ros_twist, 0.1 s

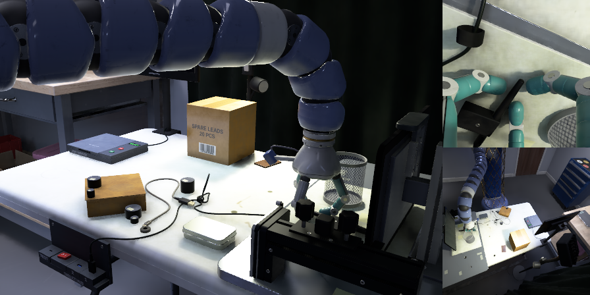R 898 -471 11, 0 0 -100, 99 -14 0, 26, tips 0 -21 133, 18 10 133, -18 11 133. Camera 173 -734 392, 79 53 -31, 56 -83 2

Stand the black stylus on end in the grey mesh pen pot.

twist: {linear: {x: 0.001, y: 0.002, z: 0.000}, angular: {x: 0.00, y: 0.00, z: 0.00}}
gripper: {position: 0.024}
thumb: {thumb_x: 0.000, thumb_y: 0.027, thumb_z: -0.002}
index: {index_x: -0.021, index_y: -0.015, index_z: -0.002}
middle: {middle_x: 0.023, middle_y: -0.013, middle_z: 0.005}
